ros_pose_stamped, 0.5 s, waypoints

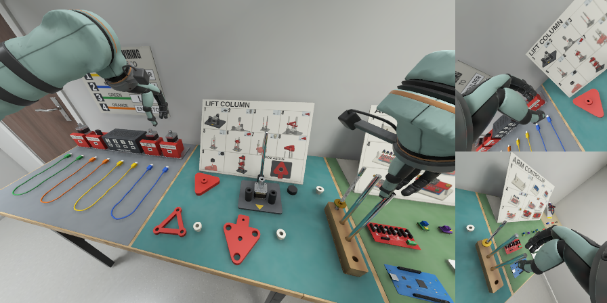R 423 -220 233, 0 0 -100, 46 -89 0, 26, tips 13 20 105, 20 58 105, 5 59 105. L 532 304 291, 0 0 -100, -100 -7 0, 33, tips 13 -17 105, 20 -62 106, 5 -62 106. Base. Camera 190 21 464, 77 20 -60, 22 -97 -4
right_pose: {position: {x: 0.4232, y: -0.2203, z: 0.2328}, orientation: {x: -0.972, y: -0.237, z: 0.000, w: 0.000}}
right_gripper: {position: 0.0257}
right_thumb: {thumb_x: 0.0131, thumb_y: 0.0205, thumb_z: 0.1048}
right_index: {index_x: 0.0199, index_y: 0.0583, index_z: 0.1052}
right_middle: {middle_x: 0.0055, middle_y: 0.0592, middle_z: 0.1054}
left_pose: {position: {x: 0.5319, y: 0.3041, z: 0.2914}, orientation: {x: -0.731, y: 0.682, z: 0.001, w: 0.000}}
left_gripper: {position: 0.0327}
left_thumb: {thumb_x: 0.0126, thumb_y: -0.0168, thumb_z: 0.1046}
left_index: {index_x: 0.0199, index_y: -0.0618, index_z: 0.1057}
left_middle: {middle_x: 0.0053, middle_y: -0.0623, middle_z: 0.1058}
base: {forward: 0.0000, left: 0.0000, turn_left: 0.000}

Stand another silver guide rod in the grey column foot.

right_pose: {position: {x: 0.4231, y: -0.2198, z: 0.1993}, orientation: {x: -0.972, y: -0.237, z: 0.000, w: 0.001}}
right_gripper: {position: 0.0259}
right_thumb: {thumb_x: 0.0132, thumb_y: 0.0211, thumb_z: 0.1048}
right_middle: {middle_x: 0.0055, middle_y: 0.0591, middle_z: 0.1054}
left_thumb: {thumb_x: 0.0127, thumb_y: -0.0169, thumb_z: 0.1046}
left_middle: {middle_x: 0.0052, middle_y: -0.0624, middle_z: 0.1058}
base: {forward: 0.0003, left: 0.0001, turn_left: 0.000}
